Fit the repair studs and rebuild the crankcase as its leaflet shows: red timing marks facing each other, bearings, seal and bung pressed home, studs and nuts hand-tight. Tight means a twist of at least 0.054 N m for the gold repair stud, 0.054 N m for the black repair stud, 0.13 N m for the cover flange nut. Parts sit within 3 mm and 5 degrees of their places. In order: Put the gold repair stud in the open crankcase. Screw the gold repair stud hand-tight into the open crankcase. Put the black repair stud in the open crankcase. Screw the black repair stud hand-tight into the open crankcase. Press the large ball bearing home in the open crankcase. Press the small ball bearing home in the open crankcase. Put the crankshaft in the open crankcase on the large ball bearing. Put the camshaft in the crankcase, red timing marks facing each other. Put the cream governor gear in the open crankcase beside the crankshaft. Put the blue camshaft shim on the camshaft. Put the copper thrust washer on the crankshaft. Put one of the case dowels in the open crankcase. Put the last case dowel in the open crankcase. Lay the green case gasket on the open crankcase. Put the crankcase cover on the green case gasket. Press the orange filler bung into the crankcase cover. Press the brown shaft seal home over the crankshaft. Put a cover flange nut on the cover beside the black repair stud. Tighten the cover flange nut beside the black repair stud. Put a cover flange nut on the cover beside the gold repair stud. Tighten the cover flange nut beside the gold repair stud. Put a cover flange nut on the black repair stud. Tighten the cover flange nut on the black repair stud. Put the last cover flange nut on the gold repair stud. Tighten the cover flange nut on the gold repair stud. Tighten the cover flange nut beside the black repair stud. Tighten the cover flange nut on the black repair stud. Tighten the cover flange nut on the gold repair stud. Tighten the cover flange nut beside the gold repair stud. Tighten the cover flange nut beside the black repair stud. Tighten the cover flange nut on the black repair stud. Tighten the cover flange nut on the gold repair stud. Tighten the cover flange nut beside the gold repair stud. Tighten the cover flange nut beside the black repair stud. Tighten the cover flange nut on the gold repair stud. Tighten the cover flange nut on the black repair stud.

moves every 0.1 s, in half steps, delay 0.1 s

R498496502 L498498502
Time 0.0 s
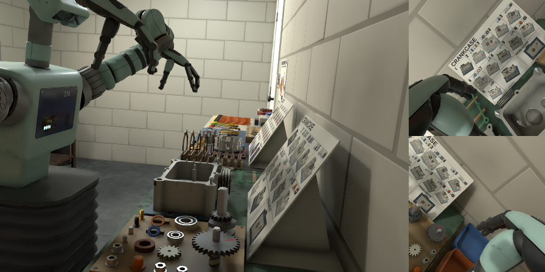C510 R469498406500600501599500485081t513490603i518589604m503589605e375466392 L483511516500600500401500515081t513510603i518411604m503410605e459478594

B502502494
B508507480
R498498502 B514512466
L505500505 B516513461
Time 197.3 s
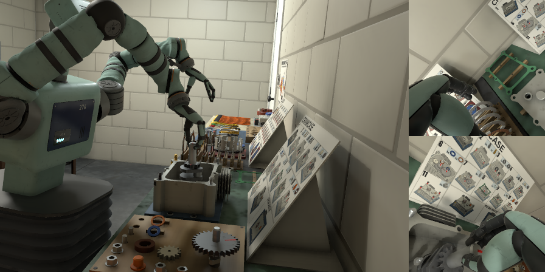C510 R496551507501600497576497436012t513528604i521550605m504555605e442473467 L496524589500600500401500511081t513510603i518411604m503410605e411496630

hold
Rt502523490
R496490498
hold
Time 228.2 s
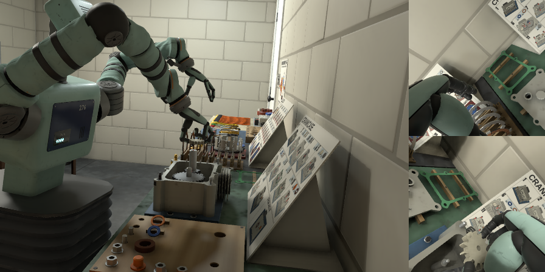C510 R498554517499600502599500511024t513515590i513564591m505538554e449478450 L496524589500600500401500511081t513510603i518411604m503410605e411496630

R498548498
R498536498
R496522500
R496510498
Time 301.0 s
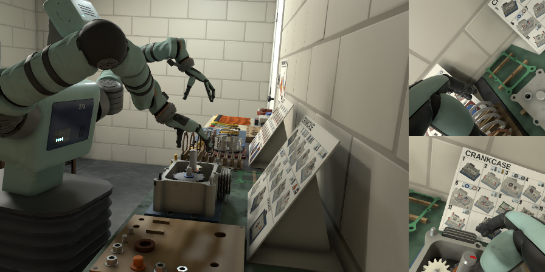C510 R497552506523588542592494461081t513490603i517586605m503588605e452488429 L496524589500600500401500511081t513510603i518411604m503410605e411496630

hold
hold
hold
R493496484498492500500t500509501i500497500m500495500
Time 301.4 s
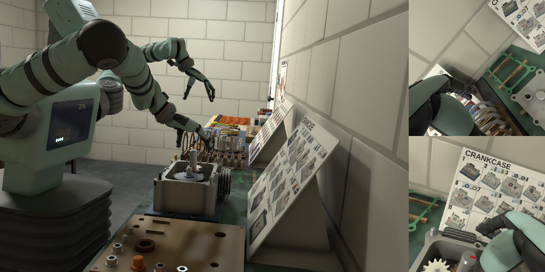C510 R497552506523588542592494461081t513489603i517586605m503589605e452488429 L496524589500600500401500511081t513510603i518411604m503410605e411496630

R486496467494484498500t500515501i500491500m500489500
R474496440488470499500t500515501i500490500m500487500
R464496416482458497500t500512500m500487500
R459496403480450497500t500512500i500493499m500488500e432508388
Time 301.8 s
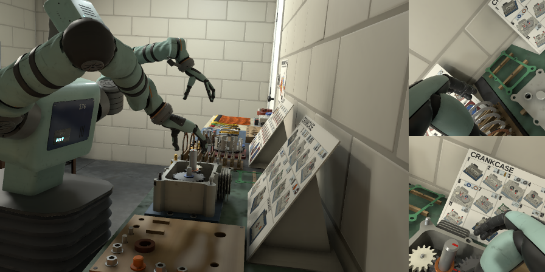C510 R493552496517591539597491478061t513503605i517576606m503578605e449489419 L496524589500600500401500511081t513510603i518411604m503410605e411496630

R457496399480446497500t500513500i500490500m500488500
R455496397478446498500t500513500i500489500m500488500
R455498397478446498500t500510500i500488500m500488500
R455498397478444499500t500503500i500490500m500495500
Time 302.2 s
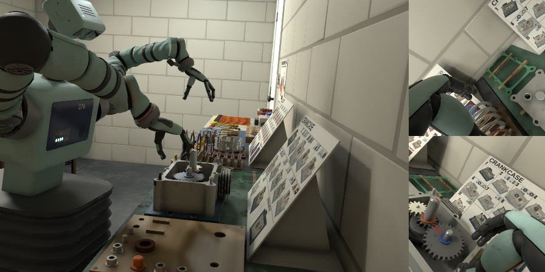C510 R483552474506596528597488520035t513517605i517565606m503564605e430491394 L496524589500600500401500511081t513510603i518411604m503410605e411496630

R455498399478444499500t500503500i500494500m500495500
R457496401478446498500t500501500i500498500m500499500
R459498403478446498500t500506499i500497499m500497500
R462514408480450499500t500500499i500498500m500500501
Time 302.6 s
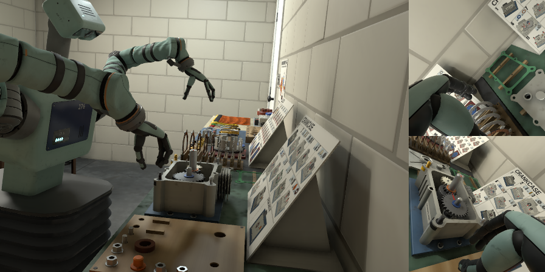C510 R474552451500599512580493559025t513521605i517558606m503558605e407494381 L496524589500600500401500511081t513510603i518411604m503410605e411496630

R464532420482456499500t500504499i500496499m500498500
R476550445488470499500t500499500i501500500m500499500
R486564471494484500500
R493564488496492502500
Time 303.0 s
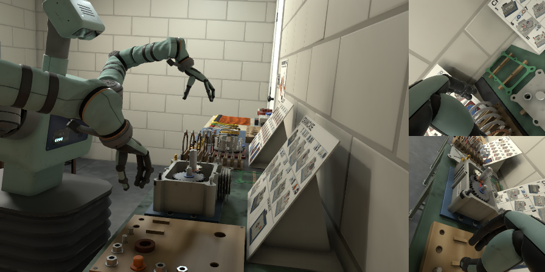C510 R467561436500600502561499579020t513523604i518555605m503557605e396500377 L496524588500600500401500511081t513510603i518411604m503410605e411496630

R498558498e524512500
R498542500e518506501
R498524500
hold
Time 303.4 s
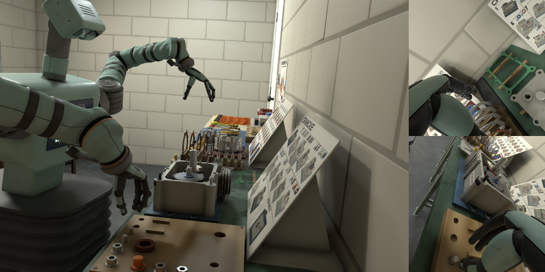C510 R467573435499600500559500581021t513522604i518556605m503557605e399503376 L496524589500600500401500511081t513510603i518411604m503410605e411496630

R496500500
hold
hold
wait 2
R500496500
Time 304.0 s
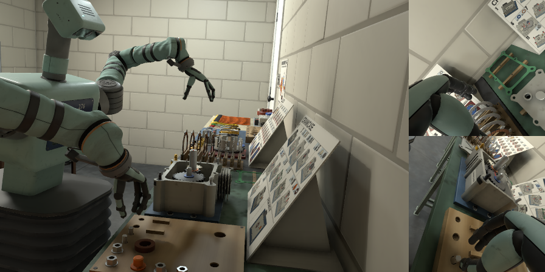C510 R467574435499600500559501581021t513522604i518556605m503557605e399504376 L496524589500600500401500511081t513510603i518411604m503410605e411496630

hold
hold
hold
R498508502
R498520500
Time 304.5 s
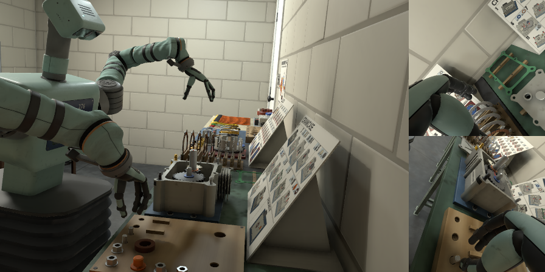C510 R467574435499600500559500581021t513522604i518556605m503557605e400504376 L496524589500600500401500511081t513510603i518411604m503410605e411496630

R496530498500500498500
R496534498
R498528500
R498516502
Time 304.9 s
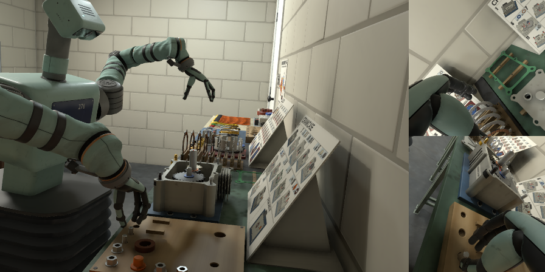C510 R467580435499600500559500581021t513522604i518556605m503557605e401506376 L496524589500600500401500511081t513510603i518411604m503410605e411496630

R498506502
R498500500
hold
hold
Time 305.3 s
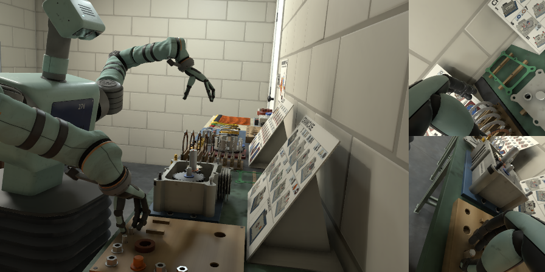C510 R467583435500600500559500581021t513522604i518556605m503557605e403507376 L496524589500600500401500511081t513510603i518411604m503410605e411496630

Rt500501500i500498500m500497500
Rt500503500i500496500m500495500
Rm500495500
Rt500503501i499496500m500495500
Rt500503501i500496500m500495500
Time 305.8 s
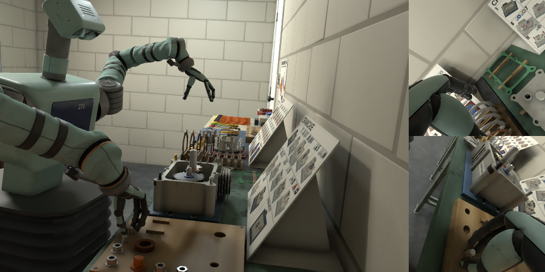C510 R467583435500600500559500581015t513525604i518553605m504552605e403507376 L496524589500600500401500511081t513510603i518411604m503410605e411496630

Rt500503500i500496500m500495500
Rt500505500i500495500m500494500
Rt500506500i500495500m500494500
Ri500495500m500495500
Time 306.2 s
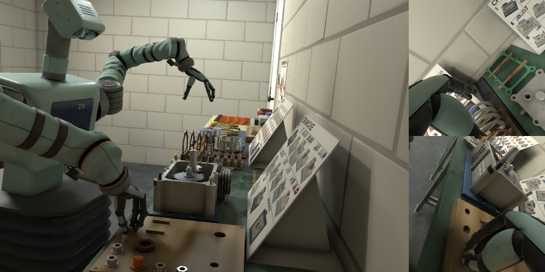C510 R467583435500600500559500581006t513528605i518548605m503546606e403507376 L496524589500600500401500511081t513510603i518411604m503410605e411496630

Rt500501499i500497500m500499499
Rt500505498i499497499m500498499
Rt500508497i499496498m500498498
Rt500507498i499497498
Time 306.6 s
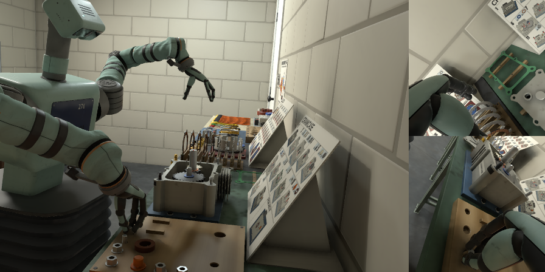C510 R467583435500600500559500581003t513530605i518546606m503544606e403507376 L496524589500600500401500511081t513510603i518411604m503410605e411496630

hold
Ri500496499
R498494500t500505499
R498490500
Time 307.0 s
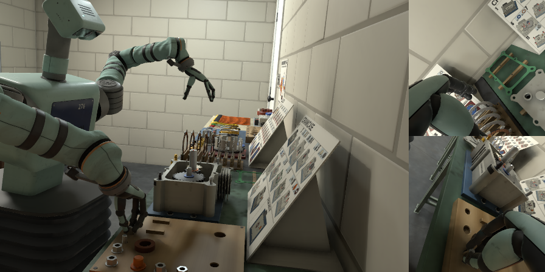C510 R467583435500600500559500581003t513530604i518547606m503544605e403507376 L496524589500600500401500511081t513510603i518411604m503410605e411496630

R500484502
R500480502
R498478500
R498480500
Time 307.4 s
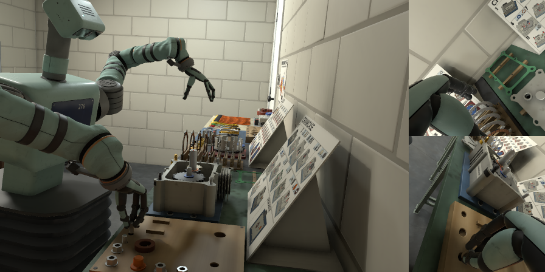C510 R467579435500600500559500581002t513530605i518546606m503544605e401506376 L496524589500600500401500511081t513510603i518411604m503410605e411496630

R498488498
R498494498
hold
hold
R498484500
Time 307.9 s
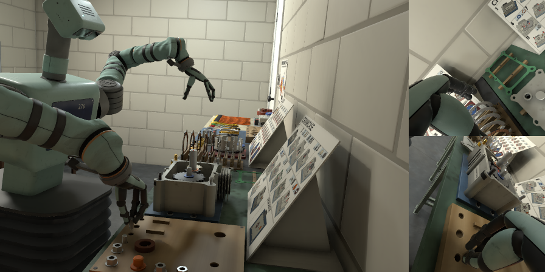C510 R467578435500600500559500581002t513530605i518546606m503544605e401505376 L496524589500600500401500511081t513510603i518411604m503410605e411496630

R498466500
R498438504500502500500
R503418512500506500500
R520416533500516500500e515466513
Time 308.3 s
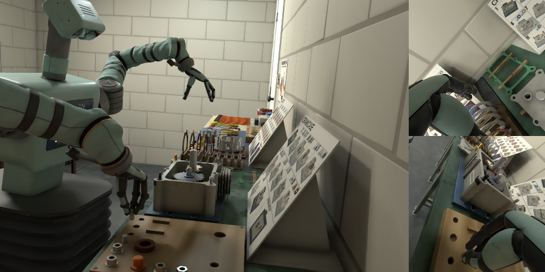C510 R467571435500600500560500580002t513530605i518546606m503544605e398503376 L496524588500600500401500511081t513510603i518411604m503410605e411496630

R540428555500526500500t500506498i499495498m500498500e550462523
R553456575500534500500t500505498i499496498e579460535
R560484588502542500500t500506498e600460549
R560496592502544498500i500496498e607462565
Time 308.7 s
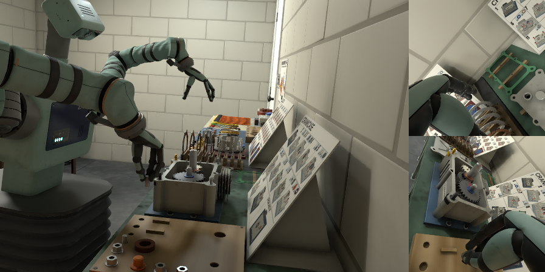C510 R476556446499600500573501568002t513530605i518546605m503544606e408495381 L496524588500600500401500511081t513510603i518411604m503410605e411496630

R560496592500542498500t500507498i500495498e606462579
R560496592500544498500m501497498
R560494592502544498500
R562494592502544498500
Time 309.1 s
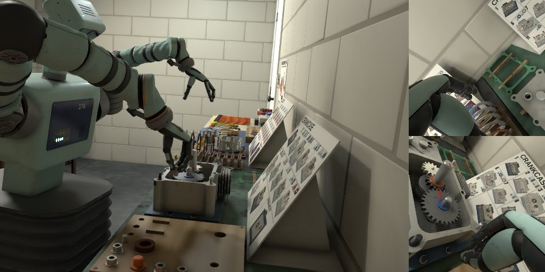C510 R490556467498600500592501540002t513531604i518546605m503544606e431486398 L496524589500600500401500511081t513510603i518411604m503410605e411496630

R562496590500544496500
R560498588500542496500
R556500584500538498500
R545506571502532498500
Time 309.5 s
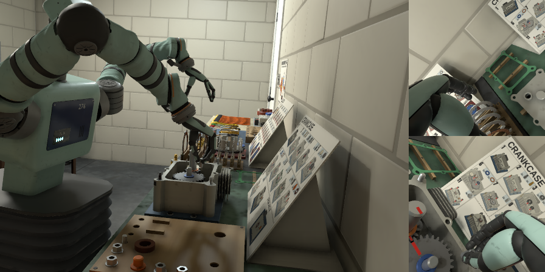C510 R505555487499600500600501508002t513531604i518546605m504544606e447482424 L496524589500600500401500511081t513510603i518411604m503410605e411496630

R532512552502524498500
R516518525500514498500
R504518504
R500510496
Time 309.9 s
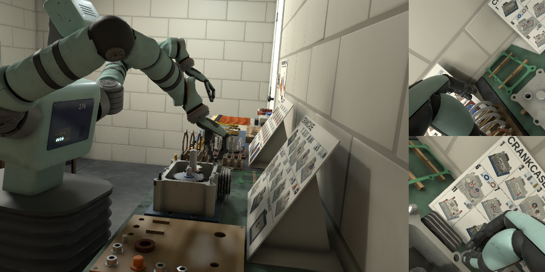C510 R512558499499600500599501489002t513531604i518546605m504544606e453485441 L496524589500600500401500511081t513510603i518411604m503410605e411496630

R498502498
hold
hold
hold
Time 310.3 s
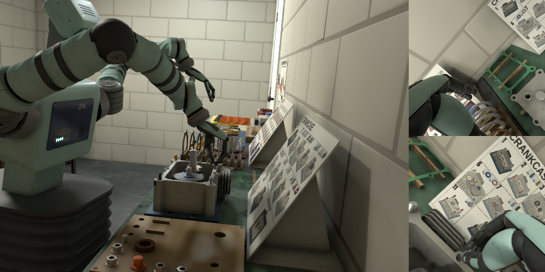C510 R513560499500600500599500489002t513531604i518546605m504544606e454486442 L496524589500600500401500511081t513510603i518411604m503410605e411496630

R498502498
R498506496502500498500
R498508496
R498508498
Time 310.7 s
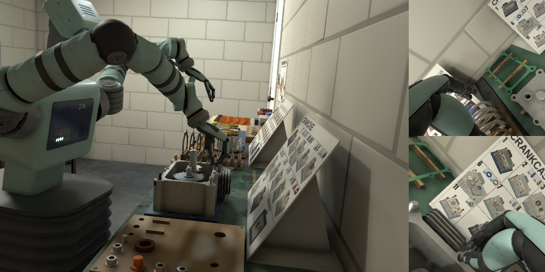C510 R513561499500600501599500489002t513531604i518546605m504544606e454486442 L496524589500600500401500511081t513510603i518411604m503410605e411496630

R498506498e501500508
R496506498e502504504
R496506498e504508502
R498506498e502504504
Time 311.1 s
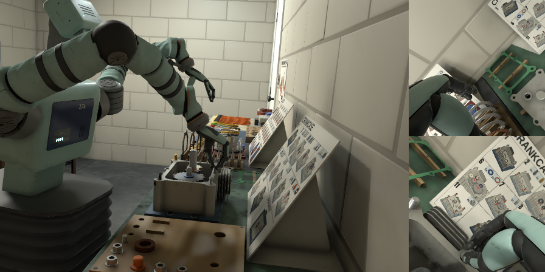C510 R513563499501600501599500489002t513531604i518546605m504544605e454487442 L496524589500600500401500511081t513510603i518411604m503410605e411496630

R498494498e502504498
Re500500498
hold
R496498500
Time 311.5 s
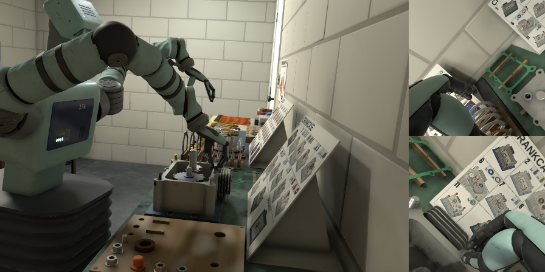C510 R513563498501600501599500489002t513531604i518546605m504544605e454487442 L496524589500600500401500511081t513510603i518411604m503410605e411496630

hold
hold
hold
R498498498
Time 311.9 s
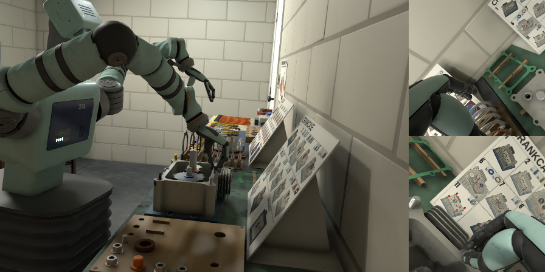C510 R513563499501600501599500489002t513531604i518546605m504544605e454487442 L496524589500600500401500511081t513510603i518411604m503410605e411496630

hold
hold
R498500498
hold
hold
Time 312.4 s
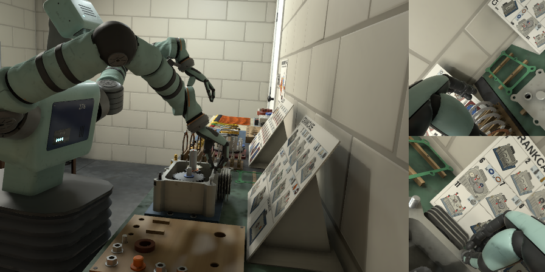C510 R513564498501600501599500489002t513531604i518546605m504544605e455487442 L496524589500600500401500511081t513510603i518411604m503410605e411496630

R496498500
R496500500
R498500498
R498500498
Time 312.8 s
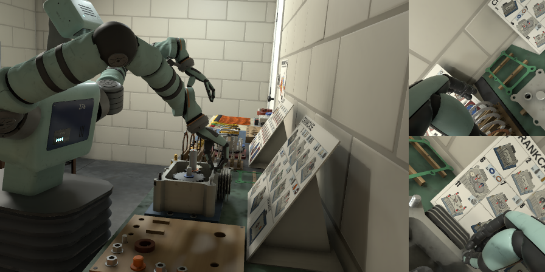C510 R513564498501600501599500489002t513531604i518546605m504544605e455487442 L496524589500600500401500511081t513510603i518411604m503410605e411496630

hold
hold
R498500498
hold
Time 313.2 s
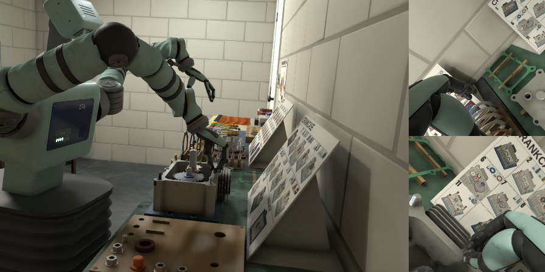C510 R513564498501600501599500489002t513531604i518546605m504544605e455488442 L496524589500600500401500511081t513510603i518411604m503410605e411496630

hold
R496500500
hold
R498500498
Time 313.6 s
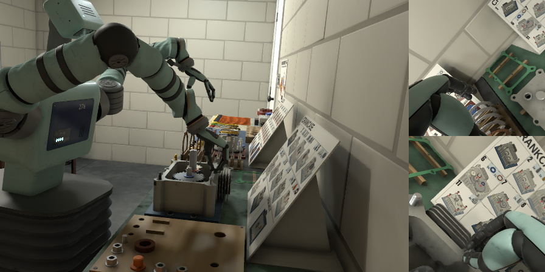C510 R513565498501600501599500489002t513531604i518546605m504544605e455488442 L496524589500600500401500511081t513510603i518411604m503410605e411496630

hold
hold
R496498498
R496500498
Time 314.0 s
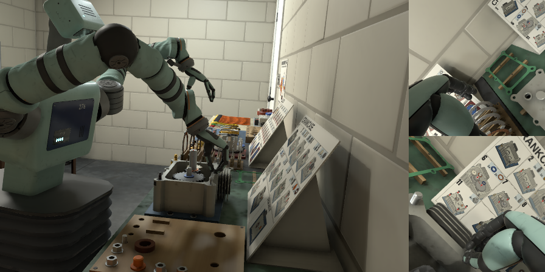C510 R513565498501600501599500489002t513531604i518546605m504544605e455488442 L496524589500600500401500511081t513510603i518411604m503410605e411496630

R498500500
R498500500
hold
hold
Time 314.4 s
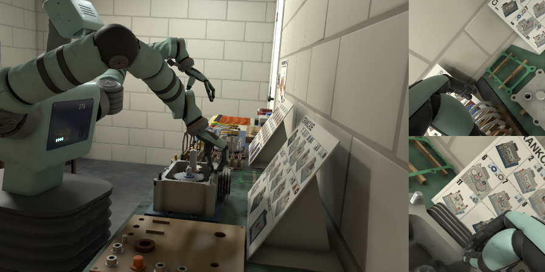C510 R513566498501600501599499489001t513531604i518546605m504544605e455488442 L496524589500600500401500511081t513510603i518411604m503410605e411496630

hold
R498500498
hold
R498498498
hold
R496496498
R496494498
R498494498
R498492500t501507498m500497499
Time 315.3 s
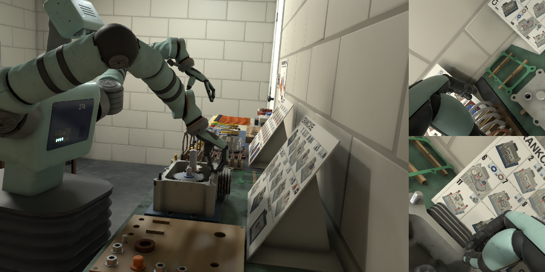C510 R513565498501600501599500489002t513531604i518546605m504544605e455488442 L496524589500600500401500511081t513510603i518411604m503410605e411496630

hold
R496498500
R498500500
R498500500
